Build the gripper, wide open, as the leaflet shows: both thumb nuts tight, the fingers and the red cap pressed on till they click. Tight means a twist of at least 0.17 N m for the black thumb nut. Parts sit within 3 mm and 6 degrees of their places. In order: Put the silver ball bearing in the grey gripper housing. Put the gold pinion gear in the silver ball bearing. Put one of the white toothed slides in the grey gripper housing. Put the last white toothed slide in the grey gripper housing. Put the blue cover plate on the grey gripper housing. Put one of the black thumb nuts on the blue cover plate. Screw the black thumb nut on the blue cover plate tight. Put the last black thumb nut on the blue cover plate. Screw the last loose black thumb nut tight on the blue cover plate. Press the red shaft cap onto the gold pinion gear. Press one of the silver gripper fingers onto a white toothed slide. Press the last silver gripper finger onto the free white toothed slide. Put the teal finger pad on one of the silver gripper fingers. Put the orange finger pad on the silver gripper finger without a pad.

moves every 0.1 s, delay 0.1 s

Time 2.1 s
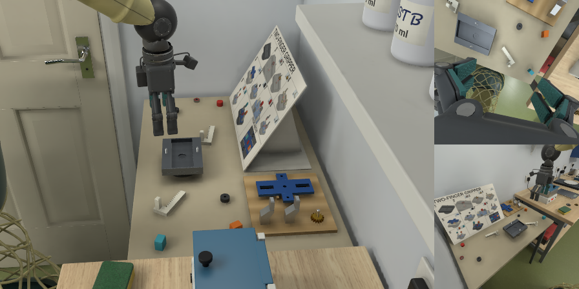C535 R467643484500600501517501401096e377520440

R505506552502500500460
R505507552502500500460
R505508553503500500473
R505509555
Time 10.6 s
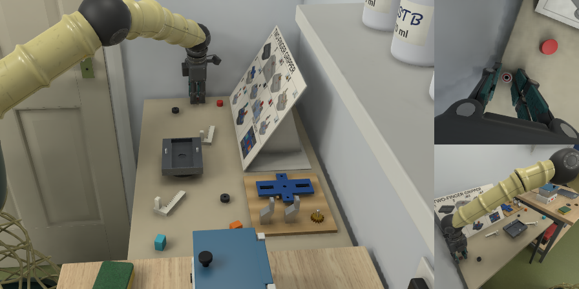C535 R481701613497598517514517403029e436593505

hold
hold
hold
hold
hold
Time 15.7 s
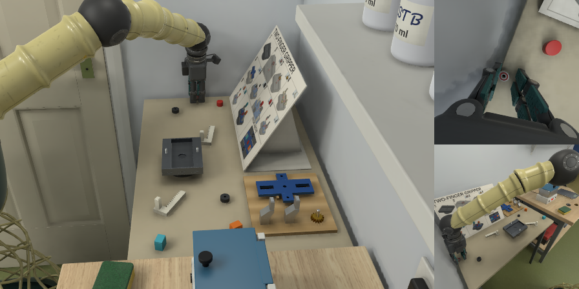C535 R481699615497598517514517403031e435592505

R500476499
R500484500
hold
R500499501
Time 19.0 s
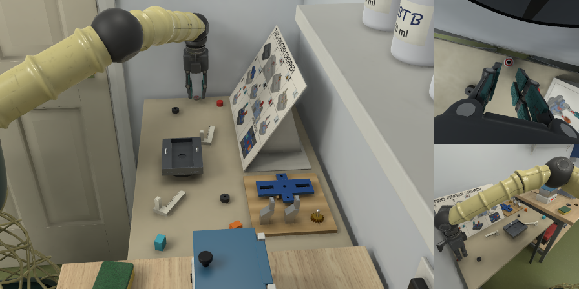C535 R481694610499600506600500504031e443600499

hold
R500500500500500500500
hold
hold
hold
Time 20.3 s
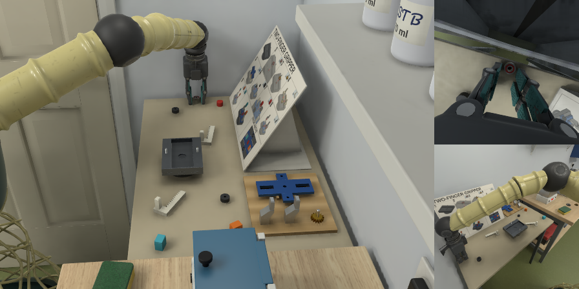C535 R481701612499600506600500506031e443604501

R500500500500500500469
hold
hold
hold
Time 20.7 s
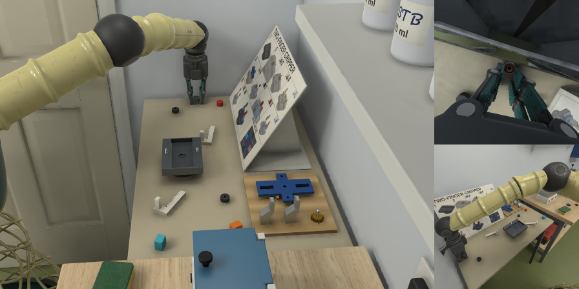C535 R481701612499600506600500506021e443604501

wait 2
R500496497
R500491493
R500487486
R499484479
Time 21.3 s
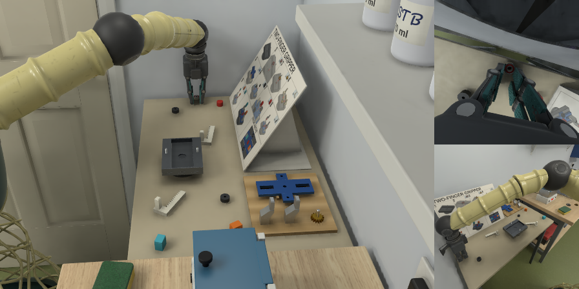C535 R481699610500600506600500506021e443600498

R498479470499500500500e505477471
R497474462e505472463
R496474457e503469459
R496477454498500501500e502472458
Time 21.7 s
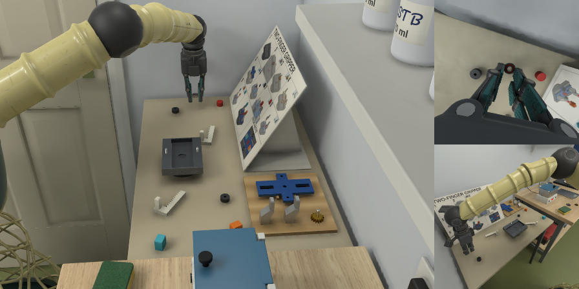C535 R480691598501600506600499506021e445591487

R497481452e502476458
R497484451e500477457
R498486450e499479456
R498487450498500501500e498482457
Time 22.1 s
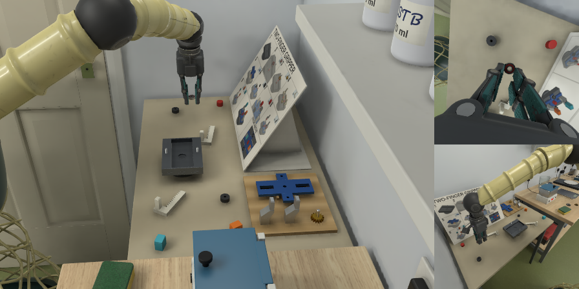C535 R478681574500600505600499506021e444577463

R498492449e498485457
R497497449498500500500e497487457
R496500449498500500500e496489458
R496500449e495490458
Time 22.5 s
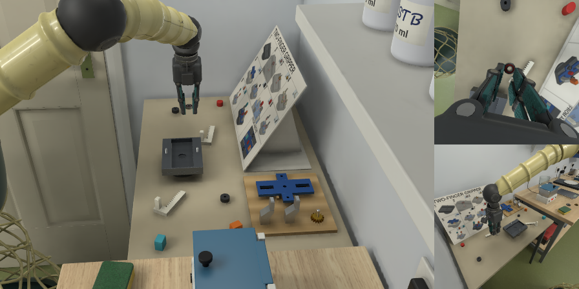C535 R476678552501600503600499506021e443570443

R496502448498500501500e495492457
R497503448e494494458
R496506449e493496459
R496508451498500500500e492498461
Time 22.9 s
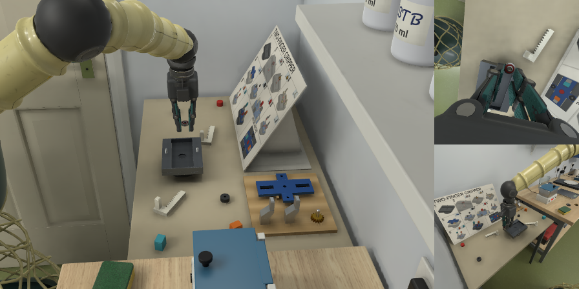C535 R475679532500600502600500506021e441568429

R498508461
R500508473
R500509486
R499511494
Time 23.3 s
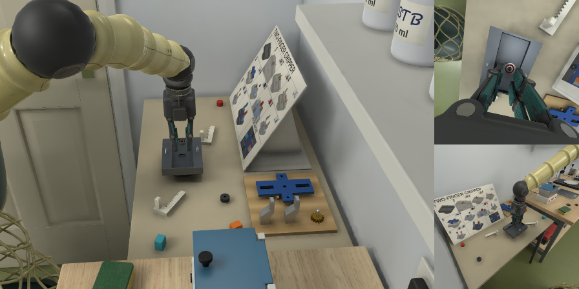C535 R474682515500600501600500506021e438567415

R500507499
R500502500
hold
R500500501
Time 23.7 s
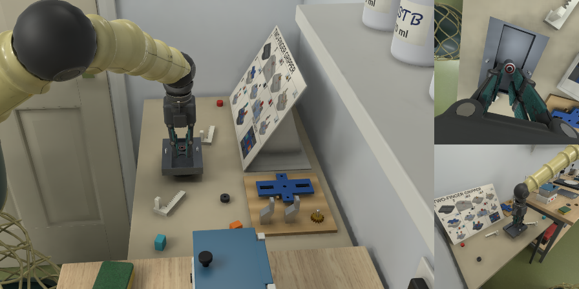C535 R474685513500600500600500506021e438568415

R500501502
R499506501
R499511500
R499512500e506507502
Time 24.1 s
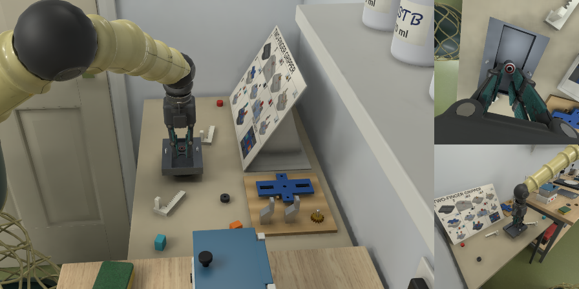C535 R473687513500600500600500506021e439569416

R500511500
R500506499
R500502499
hold
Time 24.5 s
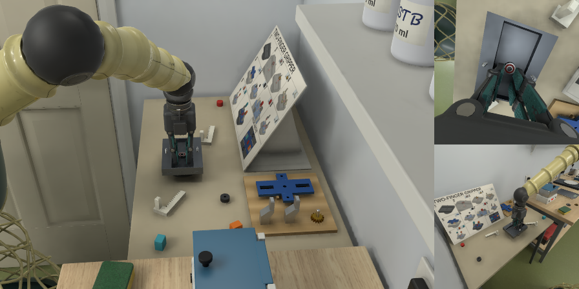C535 R473691513500600500600500506021e440571416

R501500501
R500500502
R499500502
R498500501
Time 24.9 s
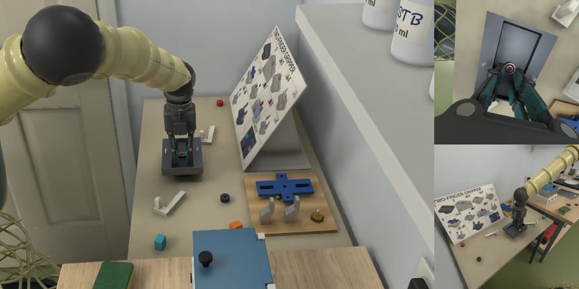C535 R473691514500600500600500506021e440571416

R498500499
R500500498
R501500498
R502500499
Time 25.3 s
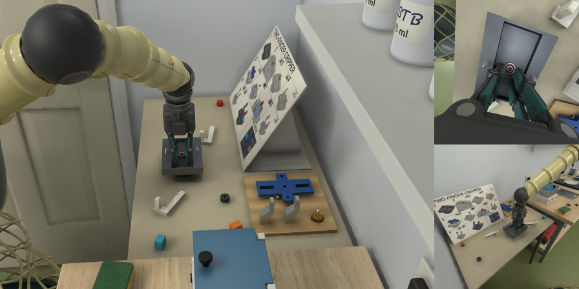C535 R473691513500600501600500506021e440571416

R502500500
R501501500
R500501499
R500501499
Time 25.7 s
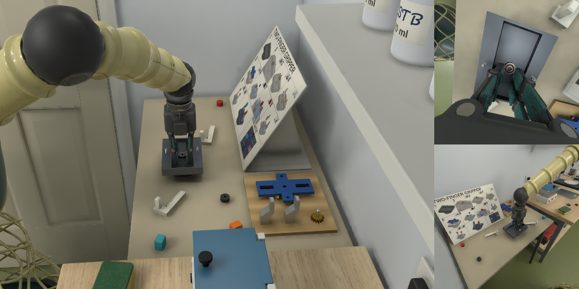C535 R474691513500600501600500506021e441571416

hold
R500501500
hold
R500500500499500500515
R500500500500500500506
